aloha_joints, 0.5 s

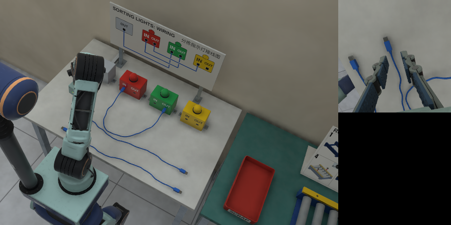R joints -9 29 28 119 -17 32 -38, 387 248 91, 1 10 -100, 100 -9 0, 30. Torso joints 378. Base. Camera -347 -420 1468, 55 16 -82, 45 -88 13
[-0.150, 0.510, 0.482, 2.079, -0.289, 0.560, -0.669, 0.22, 0.378, 0.000, 0.000, 0.000]

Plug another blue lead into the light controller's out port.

[-0.172, 0.520, 0.503, 2.075, -0.300, 0.555, -0.686, 0.22, 0.378, 0.000, 0.000, 0.000]
